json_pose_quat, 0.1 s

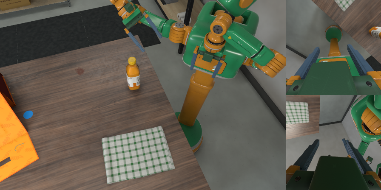R 212 -255 429, 19 78 -60, -76 50 42, 80. L 228 -15 391, 0 0 -100, 0 -100 0, 80. Camera 797 -2 1043, -47 -23 -85, -44 90 0
{"right": {"position": [0.212, -0.255, 0.429], "rotation": [0.264, -0.342, 0.825, 0.364], "gripper": 0.080}, "left": {"position": [0.228, -0.015, 0.391], "rotation": [0.000, -1.000, 0.000, 0.001], "gripper": 0.080}}

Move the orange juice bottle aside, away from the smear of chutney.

{"right": {"position": [0.224, -0.281, 0.385], "rotation": [0.264, -0.422, 0.823, 0.273]}}
